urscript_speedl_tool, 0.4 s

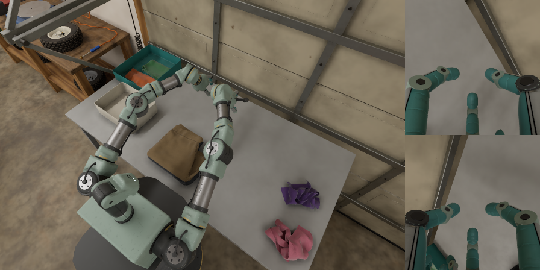R 154 914 822, 31 81 50, -57 58 -59, 44, tips 0 -30 146, 26 16 146, -26 15 147. L 27 917 938, 40 81 44, 54 -59 60, 44, tips 0 30 147, 27 -15 147, -26 -15 147. Base. Camera 1959, 0 83 56, 100 0 0

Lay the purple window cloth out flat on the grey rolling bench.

speedl(in_tool([0.002, 0.000, -0.001, 0.00, 0.00, 0.00]), a=5) # right
rq_move(176) # right
set_thumb([0.000, 0.000, 0.000]) # right
set_index([0.000, 0.000, 0.000]) # right
set_middle([0.000, 0.000, 0.000]) # right
speedl(in_tool([-0.002, 0.000, -0.001, 0.00, 0.00, 0.00]), a=5) # left
rq_move(176) # left
set_thumb([0.000, 0.000, 0.000]) # left
set_index([0.000, 0.000, 0.000]) # left
set_middle([0.000, 0.000, 0.000]) # left
set_base([-0.028, -0.289, -0.045])
